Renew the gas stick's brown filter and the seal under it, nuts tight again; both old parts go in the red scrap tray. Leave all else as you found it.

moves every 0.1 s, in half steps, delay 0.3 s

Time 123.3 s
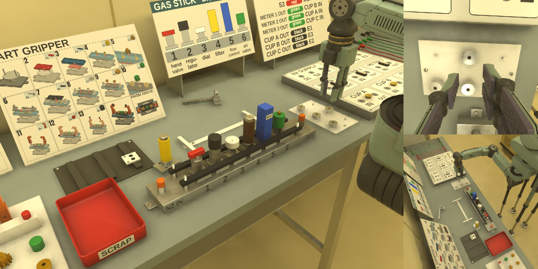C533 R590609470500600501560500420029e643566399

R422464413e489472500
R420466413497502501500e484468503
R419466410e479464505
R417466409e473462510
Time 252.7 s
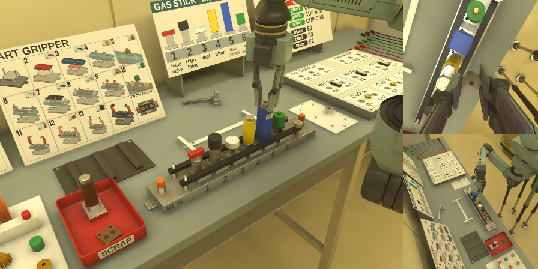C533 R529586414501600500589500454022e616547414

R395522431499452502500e375500524
R402526436499454502500e380506515
R410532443499456502500e391512508
R434546460499468502500e420520506
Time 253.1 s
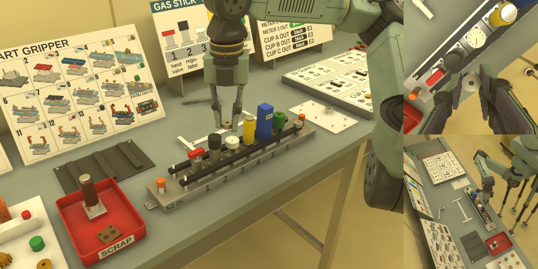C533 R506590399501600500600499491022e590547424

R464556477499482502500e458524506
R484556490
R494548498
R499528502
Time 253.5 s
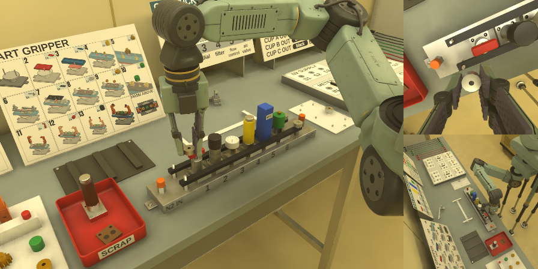C533 R487598387501600500598499522022e567549427

R501508503
hold
hold
R500500500
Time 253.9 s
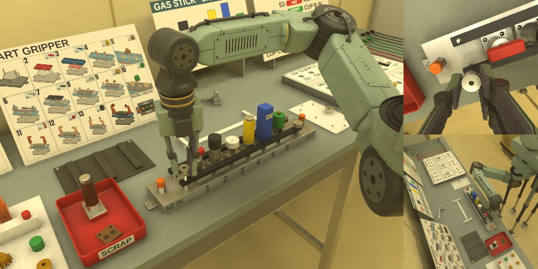C533 R485607386500600500597500525022e565554428

R500504500
R498508499
R498510499
R500510500
R500510500
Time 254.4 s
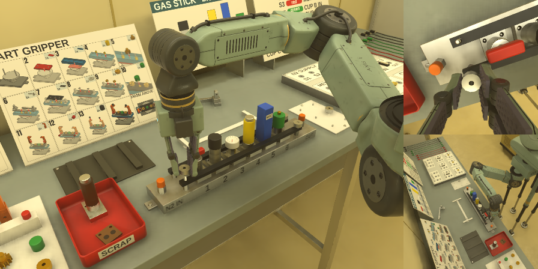C533 R485608386500600500597500525022e565554428

R500510500
R500510500
R500510500
hold
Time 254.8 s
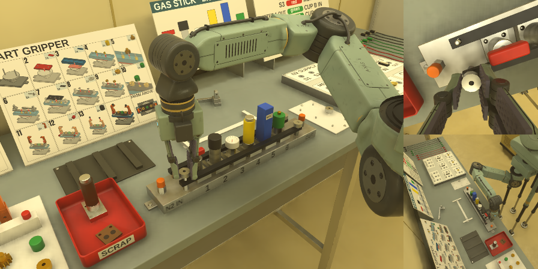C533 R485610386500600500597500525022e564556429

hold
R498502499500548500500e505476493
R498502499500598500500e505478493
R498502499500618500500e503490497
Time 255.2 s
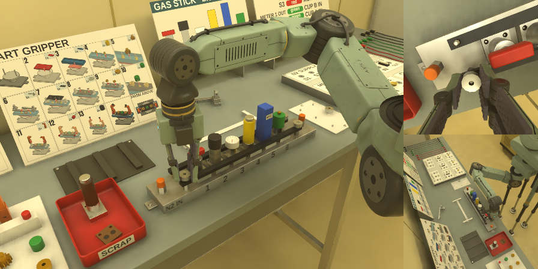C533 R485612386500600500597500525022e564556429

R498502499500618500500e499504502
R498502499500618500500e500500500
R498502499500618500500e500500500
R498502499500618500500e500500500
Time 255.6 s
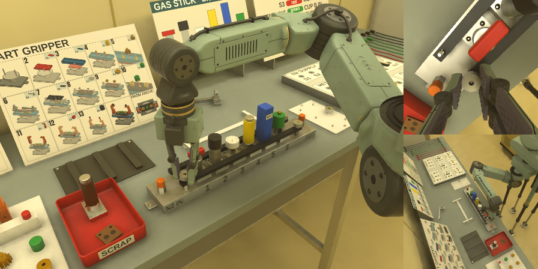C533 R485612386501600500595499467022e565553428

R498502499500618500500e499504502
R498502499500618500500e498500499
R496502499500620500500e497502501
R496502499500618500500e498500499
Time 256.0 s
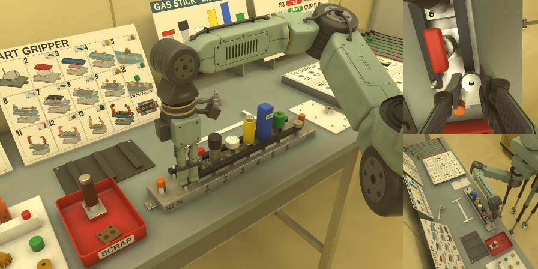C533 R486612386500600500534500406022e565553428

R496500499500620500500e498500499
R496500499502618501500e498500499
R496500499502618501500e497504501
R496500499502620501500e498498499
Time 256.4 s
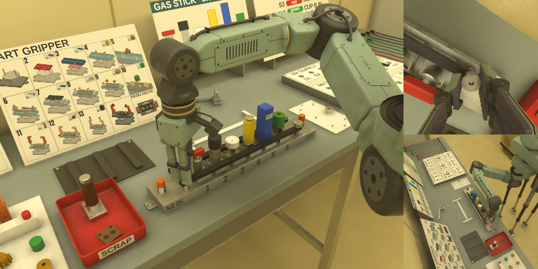C533 R486612386500600499448500415022e565553428

R496500501500616500500e497502501
R496500501500616500500e498498499
R496500501502612501500
R496500501502574501500
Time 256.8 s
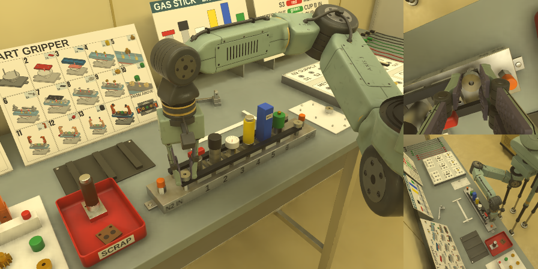C533 R486612386500600500401500488022e565553428

R496500501500522500510
R496500501499460502506
R496500501499408502500e492536512
R499500502500386500500
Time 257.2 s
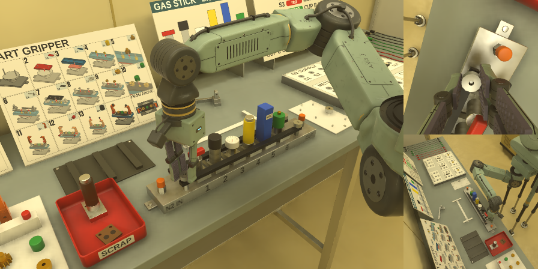C533 R486612386500600500418500558022e566551427

R500500500502384501500e490540511
R500502500500382500500
R500500500500382500500e489536507
R500500500500384500500
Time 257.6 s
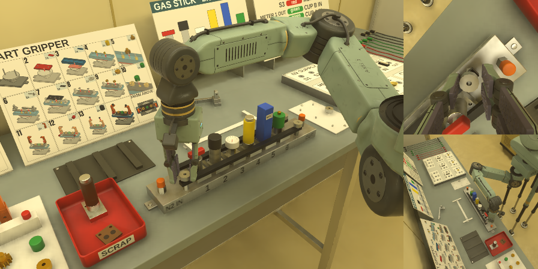C533 R485612386500600499400500506028e564558429

R500500500502382501500e493514502
R500502500500386500500e500498500
R500500500501382498500e496496499
R500500500500384500500e501492498
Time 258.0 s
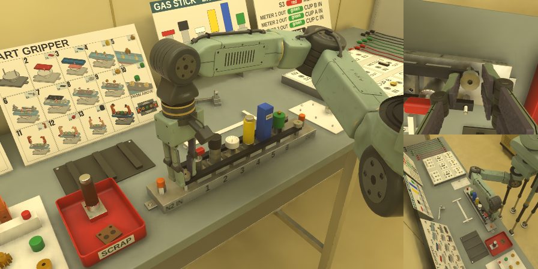C533 R485612386500600499433499426028e562566431

R500500500500384500500
R500500500500384500500e500498500
R500500500500384500500e503492499
R502500501500382500500e501508503
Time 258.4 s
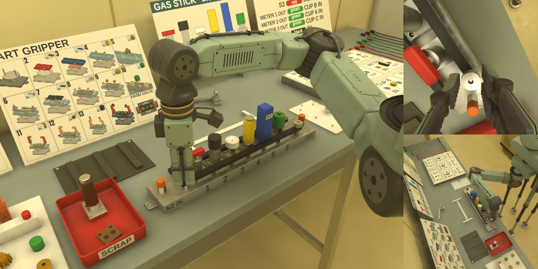C533 R485612386500600500516499401028e562566431

R500500500500382500500e500498500
R498500499500384500500e500496500
R501500498500390500500e504490499
R500500500500428500500e505484498
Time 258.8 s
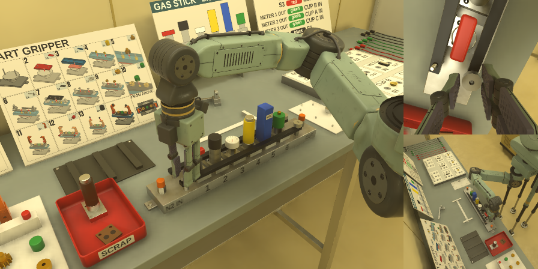C533 R485612386500600500587500451028e562567431

R500500500500482500487
R500500500499542502500
R500500500500592500500e511466493
R500500500500616500500
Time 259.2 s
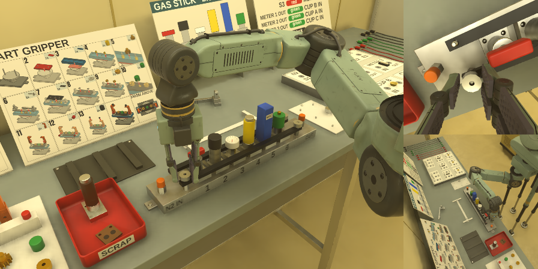C533 R485612386501600500598499522028e562564431

R498498499500618500500e510456489
R498498499500616500500
R498498499500618500500e502482494
R498498499500616500490
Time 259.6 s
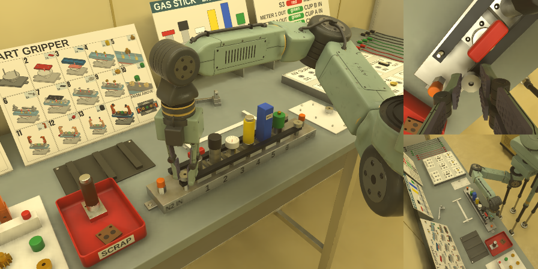C533 R486612386500600500594500466023e564559430

R496498499500618500500e499504502
R496498499502618501500
R496498499501616503500e499506502
R496498499501616503500
